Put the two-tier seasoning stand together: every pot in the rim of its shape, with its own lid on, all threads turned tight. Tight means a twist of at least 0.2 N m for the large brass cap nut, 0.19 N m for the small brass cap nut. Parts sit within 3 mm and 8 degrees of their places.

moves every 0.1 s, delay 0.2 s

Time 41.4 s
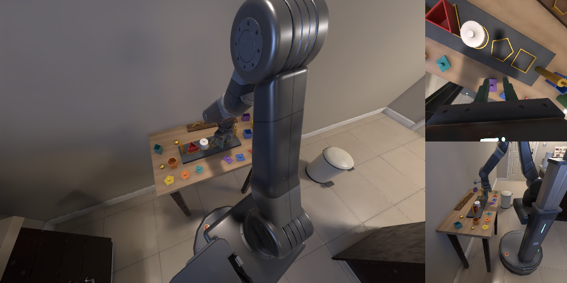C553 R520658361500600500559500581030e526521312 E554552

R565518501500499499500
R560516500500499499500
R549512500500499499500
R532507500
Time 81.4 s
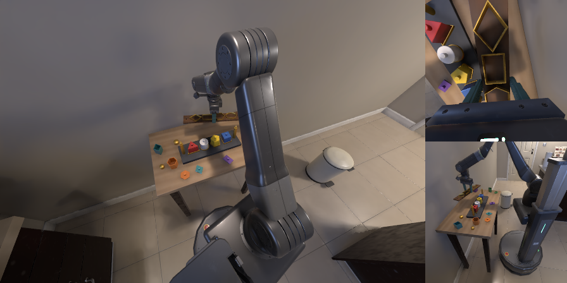C553 R500643398500600500500500600060e518530322 E554552

R499481476499534500500
R498484480499533500500
R499488483500533500500
R500491484500533500500
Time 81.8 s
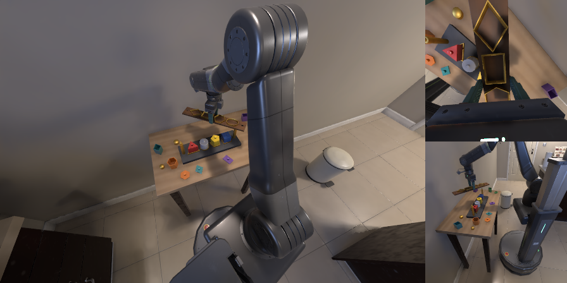C553 R499633386500600499548501588060e521523312 E554552

R499492486500533501500
R498494488500533501500
R498496489499533500500
R498497489499533500500
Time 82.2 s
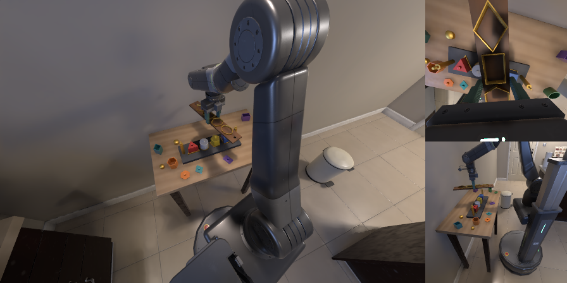C553 R499630380498600499584502554060e522519306 E554552

R498499491500533500500
R498500491500533500500
R498502492500533500500
R498503493500533500500
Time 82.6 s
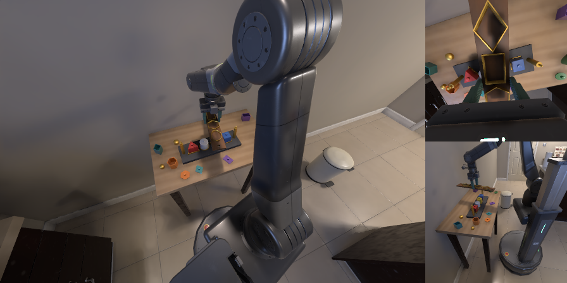C553 R498630376498600499600502507060e522518304 E554552

R498505493500533500500
R498507494501534501500
R498509495501534501500
R498510495500533500500
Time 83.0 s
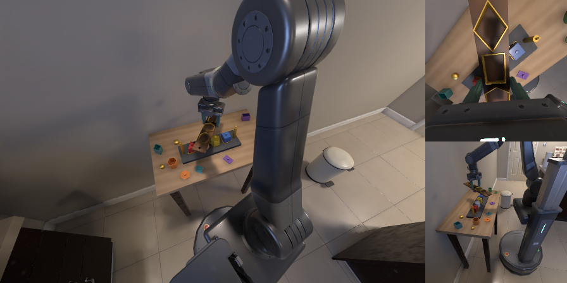C553 R497632373498600500591501458060e522518302 E554552

R498513495500533500500
R498515495500532500500
R499515496500527500500
R499512498500520500500
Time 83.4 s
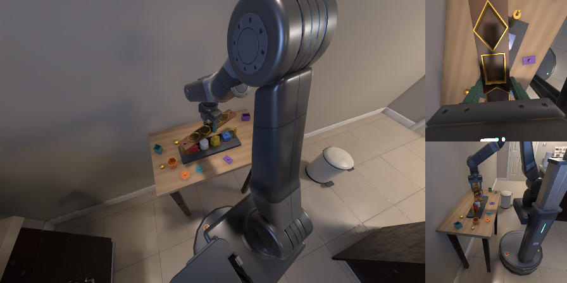C553 R495637371499600502560502420060e520519304 E554552

R500507499500511500500
R501501499500504500500
hold
hold
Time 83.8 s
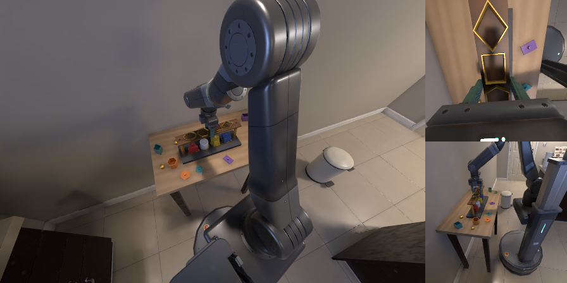C553 R495642371500600502538502407060e518520306 E554552

R501504499499500500500
R501508500
R501509500499500500500
R501507499
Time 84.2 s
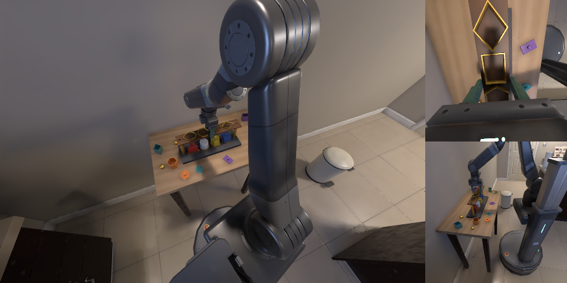C553 R495643371500600501537501407060e517521307 E554552

R501507499
R501507499
R501507500
R501506500
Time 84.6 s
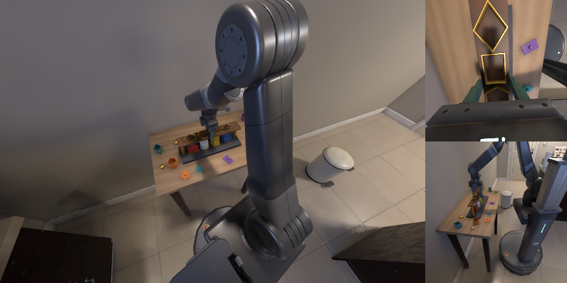C553 R495647371500600500537500407060e516523309 E554552

hold
R501500499
hold
hold
